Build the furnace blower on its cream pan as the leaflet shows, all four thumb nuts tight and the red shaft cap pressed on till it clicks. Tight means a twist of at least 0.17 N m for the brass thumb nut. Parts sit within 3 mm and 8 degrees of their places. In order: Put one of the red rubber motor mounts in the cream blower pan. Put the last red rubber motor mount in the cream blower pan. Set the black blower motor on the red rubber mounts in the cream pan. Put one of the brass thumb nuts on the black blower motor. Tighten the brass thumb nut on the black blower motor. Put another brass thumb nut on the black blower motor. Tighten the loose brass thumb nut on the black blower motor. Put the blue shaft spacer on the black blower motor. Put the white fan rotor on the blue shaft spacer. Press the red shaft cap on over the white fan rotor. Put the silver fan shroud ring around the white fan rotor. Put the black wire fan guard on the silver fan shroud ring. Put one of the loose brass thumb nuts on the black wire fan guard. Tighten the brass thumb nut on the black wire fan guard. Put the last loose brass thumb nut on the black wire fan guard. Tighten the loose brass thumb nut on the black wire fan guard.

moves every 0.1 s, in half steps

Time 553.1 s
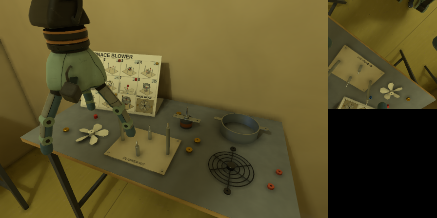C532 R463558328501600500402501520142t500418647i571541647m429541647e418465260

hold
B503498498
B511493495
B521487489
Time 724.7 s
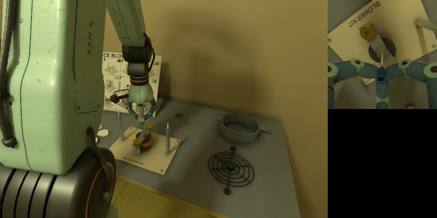C532 R480601392500600500491500600010t500485632i510506631m489506631e473474334

hold
R500502500
hold
R500500500
hold
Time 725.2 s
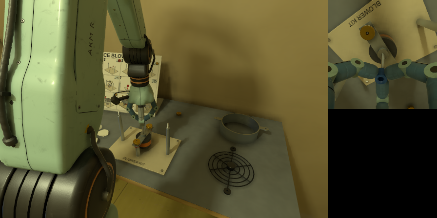C532 R480601392500600500492500600010t500485632i510506631m489506631e473474335

R500502500
R499504503
R498506505
R497506503
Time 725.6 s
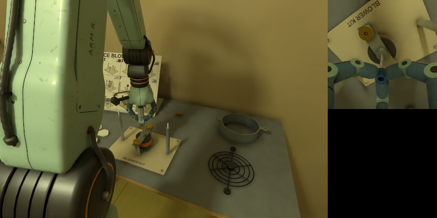C532 R479602393500600500492500600010t500485632i510506631m489506631e473474336

R500506500
R500504500
R500504500
R500506500
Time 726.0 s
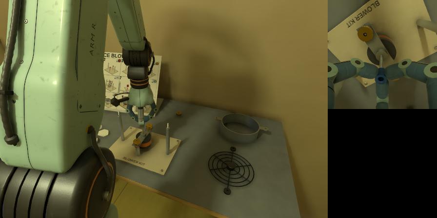C532 R479603393500600500492500600010t500485632i510506631m489506631e473475337

R500508500
R500508500
R500510500
R500512500
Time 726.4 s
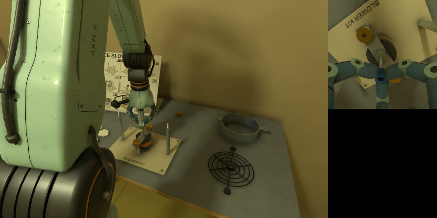C532 R479605393500600500492500600010t500485632i510506631m489506631e474476338

R500512500
R500510500
R500510500
R500510500
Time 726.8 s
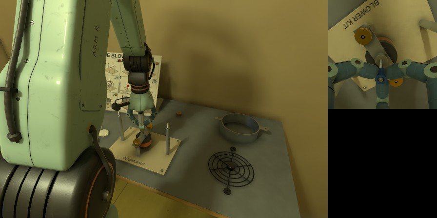C532 R479607393500600500492500600010t500485632i510506631m489506631e474477340

R500512500m507497496
R500512500
R500512500
R500510500
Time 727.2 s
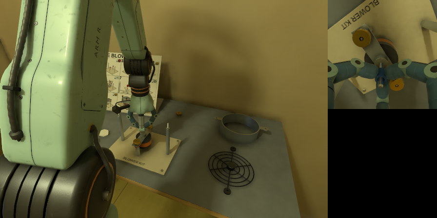C532 R479610393500600500492500600010t500485632i511506631m490506631e474478342

R500510500
R499510498
R499512498
R500512500
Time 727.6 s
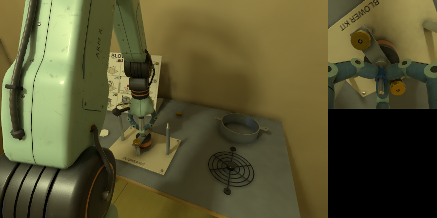C532 R479613393500600500492500600010t500485632i511506631m490506631e474479343

R500512500
R500510500
R500508500
R500506500
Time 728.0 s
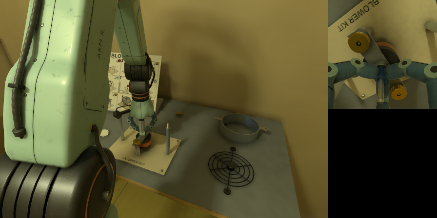C532 R479615393500600500492500600010t500485632i511506631m490506631e475480345

R500506500
R500506500
R500504500
R500504500
R500506500
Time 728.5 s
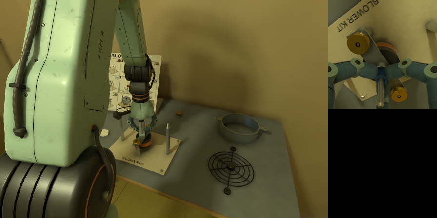C532 R479615393500600500492500600010t500485631i511506631m490506631e475480346

R500500500
hold
hold
Ri495497498m506496496
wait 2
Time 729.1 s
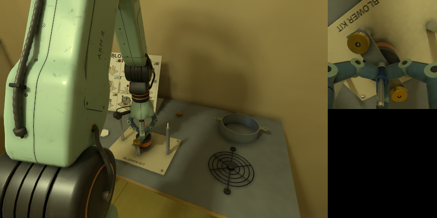C532 R479615393500600500492500600011t500485632i511506632m490507631e475480346

Rt500503499i496498498m505497497
Rt500501500i498499499m502499499
Rt500499500i501501500m499501500
Rt500497500i503502500m497502500
Rt500495500i504503500m496503500
Rt500491501i509505500m491505500
Rt500495501i507504501m493504501
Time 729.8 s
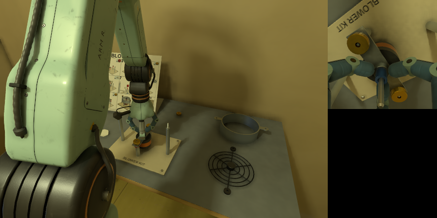C532 R479615393500600500492500600025t500478632i517510632m484510631e475480346

Rm495502501
hold
hold
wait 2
R500478500t500497500i502502500m497502500
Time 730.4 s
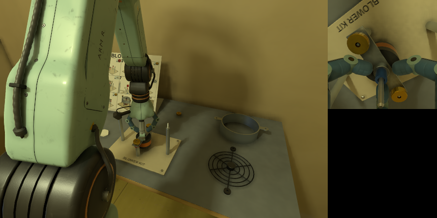C532 R479615393500600500492500600030t500477633i520511633m481511632e475480346

R498454501
R491434504502498499500
R479422507499494498500
R460424513499488498500
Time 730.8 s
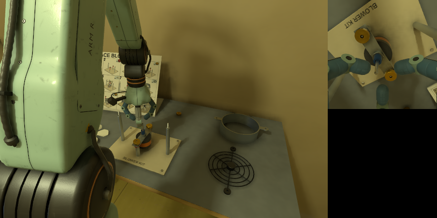C532 R476600394501600500488500599035t500474633i522513633m478513632e472474336

R440436523500484500500
R425458527498480501500
R413476530498476501500
R409496532501474502500
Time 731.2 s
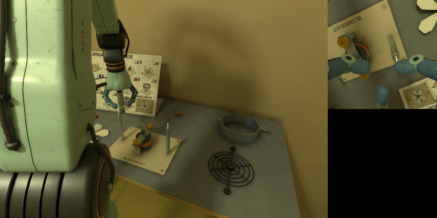C532 R459591400501600500472500596036t500474633i522513633m478513632e467473333

R407508532501474502500
R409518532501474502500
R411528531501476502500
R417540529501478502500
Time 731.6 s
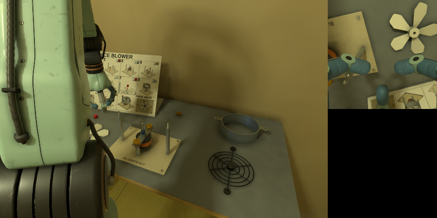C532 R439596406501600500455500589036t500474633i522513633m478513632e460477342

R422552526501478502500
R434566523501482502500
R447578518501486502500
R466584512501490502500
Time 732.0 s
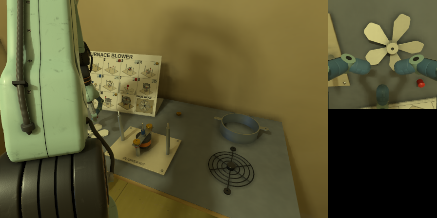C532 R425611411501600500444500583036t500474633i522513633m478513632e451487353

R481582506501494502500
R493566503
R498550501
R500526500502500499500
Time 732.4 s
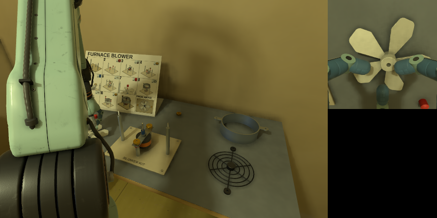C532 R423625411500600500442500582036t500474633i522513633m478513632e447495361

hold
hold
hold
R500502500
R496504502
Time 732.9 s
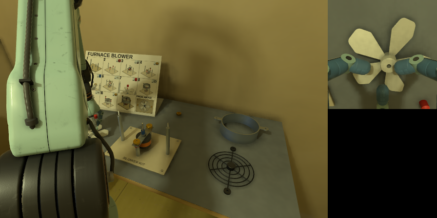C532 R423625411501600501442500582036t500474633i522513633m478513632e446495361

R494506502498498501500
R492508501
R492510501
R493508503
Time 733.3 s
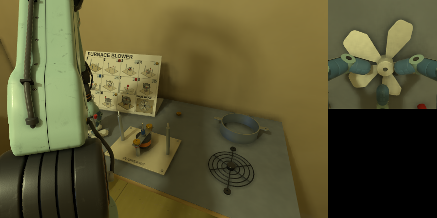C532 R422627412500600500441500581036t500474633i522513633m478513632e445497363

R494508502501500502500
R498510501
R500510500
R500510500
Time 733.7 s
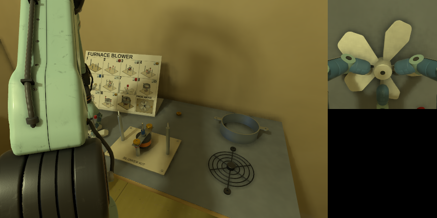C532 R421629412500600500441500581036t500474633i522513633m478513632e445498364

R500510500
R500506500
R500504500
R500504500
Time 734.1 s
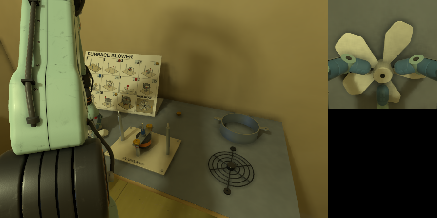C532 R421630412500600500441500581036t500474633i522513633m478513632e445499364

R500506500
hold
R500504500
R500500500
hold
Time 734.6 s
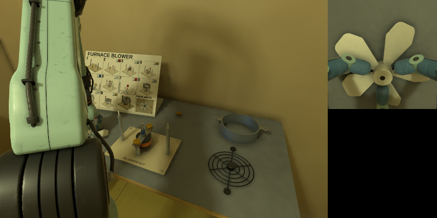C532 R421631412500600500441500581036t500474632i522513633m478513632e444500365

hold
hold
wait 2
Rt500506500i496497500m508495500
hold
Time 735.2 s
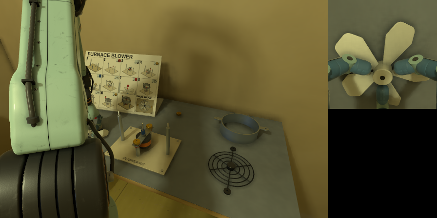C532 R421631412500600500441500581030t500477633i521512633m481511633e445500365

Ri496497500m504497500
Rt500503500i495497500m501499500
Rt500503500i495498500m499500500
Rt500500501i499500500
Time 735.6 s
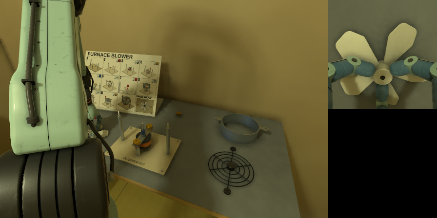C532 R421631412500600500441500581023t500481633i517510634m482510633e445500365

Rt500500499i497498498m505498498
Rt500502497i494496495m509496495
Rt500505496i491494493m511494493
R500492500t500504497i493496495m507496495
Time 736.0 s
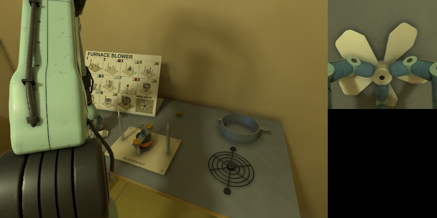C532 R421631412500600500441500581021t500481631i516508632m485508632e445500365

R500474500t500503499i494498497m505498498
R500452500
R500428500m505498497
R502412499t500503498i495497497
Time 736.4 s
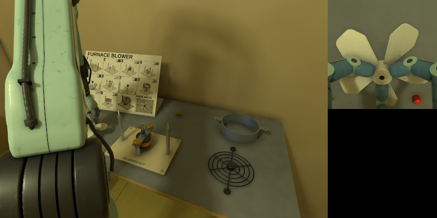C532 R421618412499600501441499581021t500481632i516509632m484508632e446494360

R506402498
R517402495499504498500t500504498i494496497m507497496
R537406489497508499500t500505498i493496496m508496496
R555420481498512501500t500505497i492496495m508496495
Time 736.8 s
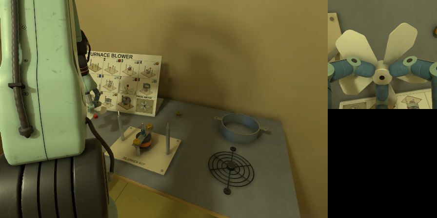C532 R427597410500600500445500583021t500481632i516509632m485508632e452483349

R572434476500516500500
R585452471499518498500
R595468467497520499500
R599480467499522498500
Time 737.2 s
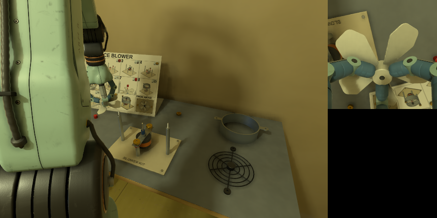C532 R446588404499600500457500590020t500481631i516509632m485508632e462475337

R599490467499522498500
R600500464499522498500
R600508464499522498500
R595518469499522498500
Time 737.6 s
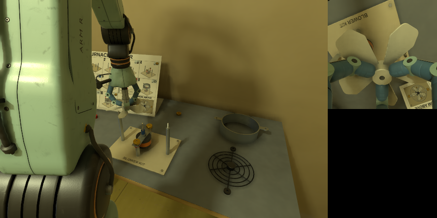C532 R468588396500600500473499596020t500481631i516509632m485508632e469471329

R582532472499518498500
R562540478499514498500
R536544487499508498500
R516534496
